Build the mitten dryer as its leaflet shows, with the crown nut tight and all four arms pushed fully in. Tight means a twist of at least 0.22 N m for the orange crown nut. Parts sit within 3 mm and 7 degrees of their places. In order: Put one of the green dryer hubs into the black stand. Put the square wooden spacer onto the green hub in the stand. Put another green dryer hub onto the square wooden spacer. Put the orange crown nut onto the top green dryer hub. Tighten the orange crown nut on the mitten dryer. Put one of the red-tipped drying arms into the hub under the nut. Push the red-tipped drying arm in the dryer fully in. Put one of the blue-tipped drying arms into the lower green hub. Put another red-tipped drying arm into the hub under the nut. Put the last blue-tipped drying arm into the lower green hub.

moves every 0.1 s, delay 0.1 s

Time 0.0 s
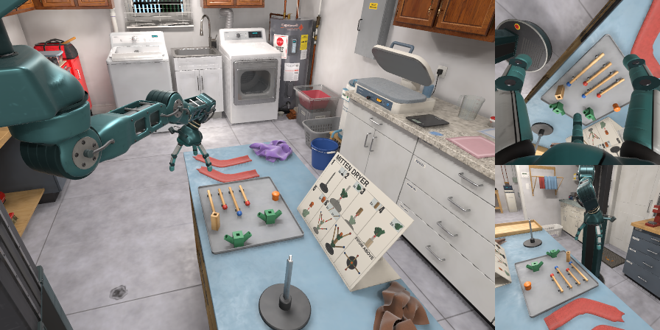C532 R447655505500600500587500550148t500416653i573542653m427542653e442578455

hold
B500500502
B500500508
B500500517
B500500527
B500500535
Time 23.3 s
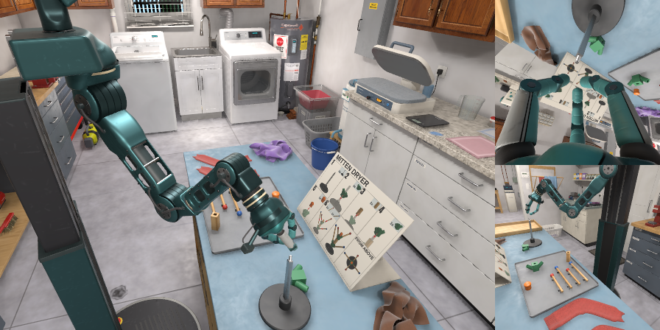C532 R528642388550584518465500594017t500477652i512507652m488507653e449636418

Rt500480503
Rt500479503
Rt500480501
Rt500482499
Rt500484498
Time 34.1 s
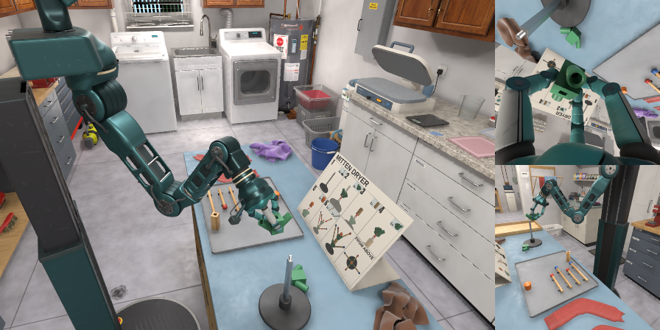C532 R520642407545588516465501594026t500458654i510506653m490506652e447641428

R511489468
R512495468
R512502472
R511507477
R508509483
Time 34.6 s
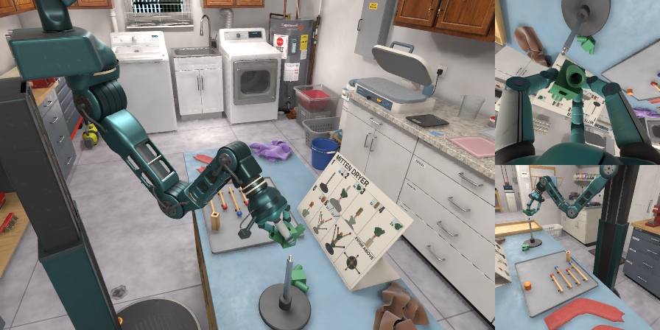C532 R527642391544588517464500593026t500458654i510506653m490506652e452636420

R505508490
R503505496
R501502499
hold
hold
R499503499
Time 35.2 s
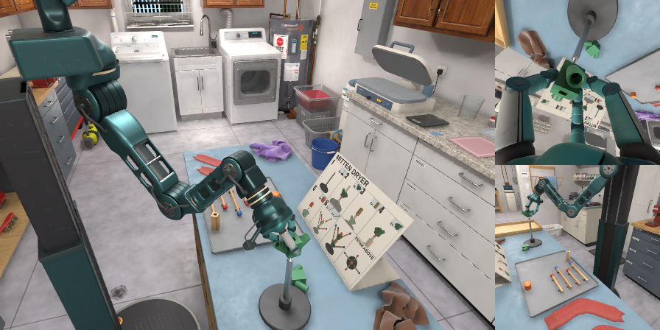C532 R528643389544588516465500594026t500458654i510506653m490506652e451635419

R499506499
R499508499500499499500
R499507499
R498507499
R498507499
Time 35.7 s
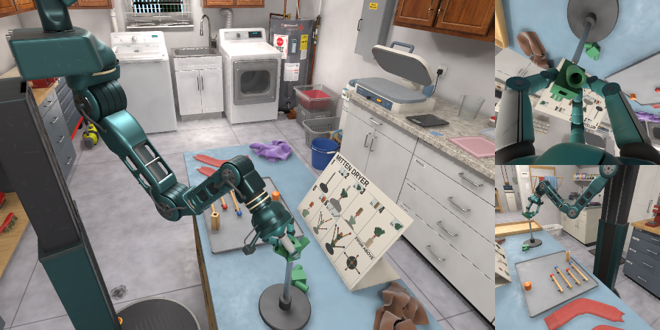C532 R528647388545588517464501593026t500458654i510506653m490506652e449637419

hold
R500501500
hold
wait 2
R500501500
R501502500
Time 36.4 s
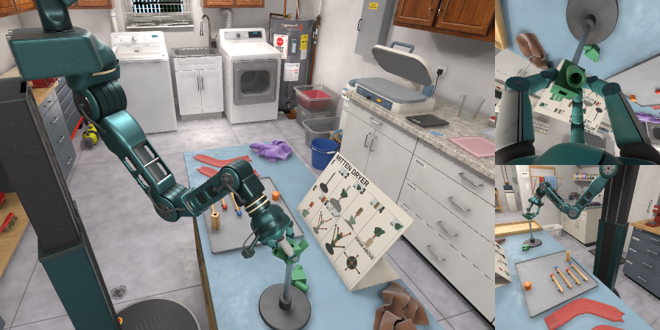C532 R528649388545588517464501593026t500458654i510506653m490506652e448638419

R501503501
R501503501
R501503501
R500503501
R500504501
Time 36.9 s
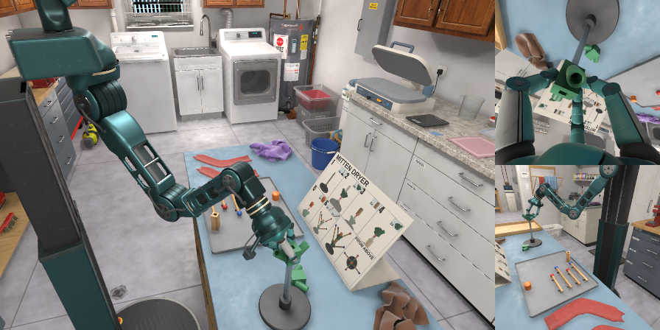C532 R528650388545588517464501593026t500458654i510506653m490506652e448638420

R500504500
R500504500
R500504500
R500504501
R500504501
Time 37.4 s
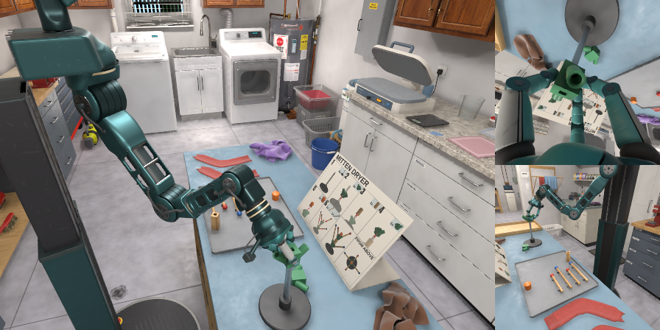C532 R528653388545588517464501593026t500458654i509505653m490506653e447639421

R500504501
R500504501501500500500
R500503501
R500503500
R500503501
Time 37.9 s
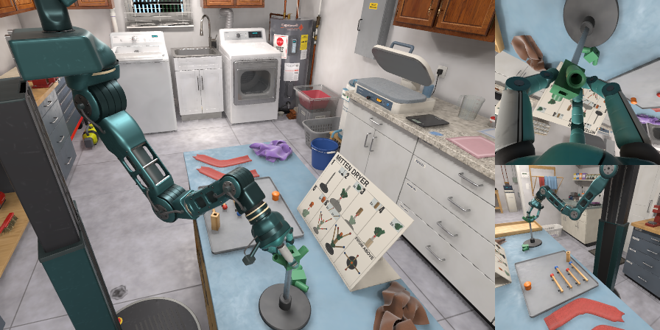C532 R528655388545588517464500593026t500458654i509505653m490506652e446640421

R500501501
hold
hold
R500503501
R500506501
R500508501
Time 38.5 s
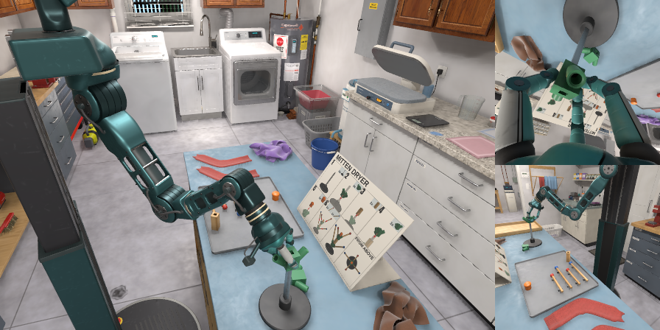C532 R528656388545588517464500593026t500458654i509505653m490506652e446640421

R501509501
R501510501
R500510501
R500511501
R500512501
